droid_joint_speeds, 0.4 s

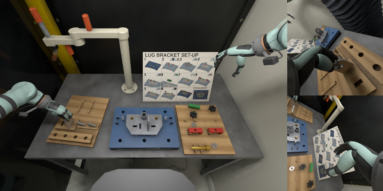R joints 48 80 -35 103 116 -74 12, 481 -314 353, -1 0 -100, 76 65 -1, 60, tips 13 3 104, 18 76 105, 3 76 105. L joints 35 64 -51 66 143 -87 -80, 412 395 90, 0 0 -100, 11 99 0, 3, tips 13 -33 105, 20 -48 105, 5 -48 105. Torso joints 365. Base. Head 0 50. Camera 83 1 690, 62 0 -78, 0 -100 0

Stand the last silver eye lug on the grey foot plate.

[0.00, 0.00, 0.00, 0.00, 0.00, 0.00, 0.00, 0.25, 0.000, 0.000, 0.000, 0.000, 0.000, 0.000, 0.000, 0.000, 0.000, 0.06, 0.12, -0.09, 0.13, 0.09, 0.03, 0.05, 1.00, 0.000, 0.000, 0.000, 0.000, 0.000, 0.000, 0.000, 0.000, 0.000, -0.001, 0.000, 0.000, 0.000, 0.00, 0.00]
